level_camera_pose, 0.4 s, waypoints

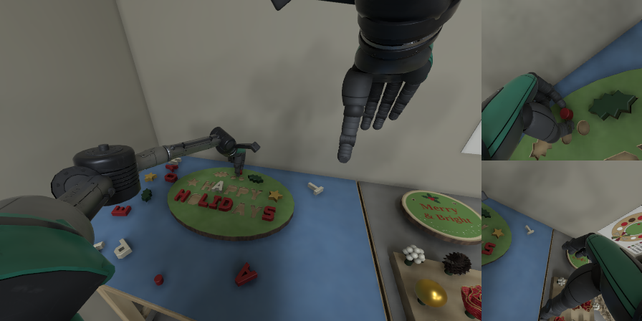R 157 141 271, 0 100 0, 55 0 84, 96, tips 15 -12 123, 21 106 124, 4 106 125, -13 107 122, -28 104 102. L -26 485 668, -1 100 1, -31 1 -95, 14, tips 16 -27 125, 15 -67 126, 6 -45 64, -10 -42 57, -21 -41 52. Base. Head 33 29. Camera 521, -2 55 84, 100 4 0
R539535318500600500555500584096t500500500i500500500m500500500r500500500l500500500 L494621417499600501469501405014t500500500i500500500m500500500r500500500l500500500 B500500500 E500500

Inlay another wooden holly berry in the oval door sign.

L493617417499600501469501405015i500499500m500500501r500501500l500500501
